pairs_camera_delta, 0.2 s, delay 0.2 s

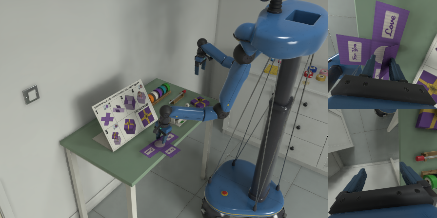R 276 -294 2547, -1 82 57, -56 47 -68, 94. L -17 183 2026, -12 76 64, -72 -51 46, 39. Base. Camera 1356, 1 -82 -57

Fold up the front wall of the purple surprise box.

R: position x=-1 y=+0 z=-1 rotation rx=+0.0 ry=+0.0 rz=+0.0 | L: position x=+6 y=+11 z=+3 rotation rx=-4.8 ry=+3.0 rz=-5.0 grip=-1 | base forward=+0 left=+0 turn_left=+0.0
